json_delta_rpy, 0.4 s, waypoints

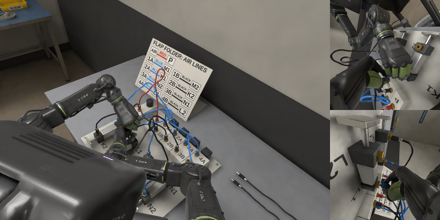R 541 66 69, 71 -52 -46, 63 77 9, 0, tips 10 43 121, 16 54 124, 7 45 63, -10 43 56, -22 42 51. L 543 56 123, 25 -39 -88, 84 54 0, 0, tips 15 -40 125, 17 -52 126, 6 -45 63, -10 -43 55, -22 -42 51. Base. Camera -16 -129 826, 70 8 -71, 17 -98 6

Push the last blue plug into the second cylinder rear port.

{"right": {"position": {"x": -4.8, "y": 4.6, "z": 7.6}, "rotation": {"roll": -1.0, "pitch": 0.8, "yaw": 0.0}, "grip": 0.06, "thumb": {"thumb_x": 1.9, "thumb_y": -12.8, "thumb_z": 1.2}, "index": {"index_x": -1.2, "index_y": 10.7, "index_z": 0.5}, "middle": {"middle_x": 0.0, "middle_y": -2.0, "middle_z": 3.0}, "ring": {"ring_x": 0.0, "ring_y": -1.0, "ring_z": 2.0}, "little": {"little_x": 0.0, "little_y": -1.0, "little_z": 3.0}}, "left": {"position": {"x": -1.3, "y": 1.2, "z": 0.9}, "thumb": {"thumb_x": 4.1, "thumb_y": -34.7, "thumb_z": -17.9}, "index": {"index_x": 6.5, "index_y": 32.7, "index_z": -17.9}, "middle": {"middle_x": 0.0, "middle_y": 0.2, "middle_z": 0.1}, "ring": {"ring_x": -0.1, "ring_y": -0.3, "ring_z": -0.1}, "little": {"little_x": 0.4, "little_y": 0.2, "little_z": 0.5}}, "base": {"forward": -0.1, "left": -0.1, "turn_left": 0.0}}
